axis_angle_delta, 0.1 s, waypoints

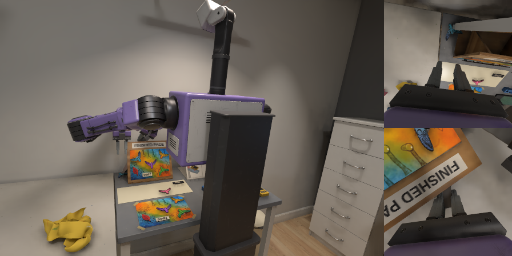R 608 173 220, 65 34 -68, 3 88 47, 19. L 516 297 177, -10 1 -99, -7 -100 0, 30. Base. Camera -559 398 560, 88 -44 -21, -43 -90 8

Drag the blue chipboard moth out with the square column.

right position: -0.1 0.0 -0.2; rotation: 0.22 0.82 0.53 3.8; gripper: 0.0
left position: 0.0 0.0 0.0; rotation: 0.04 -0.78 -0.62 0.3
base: 0.0 0.0 0.0
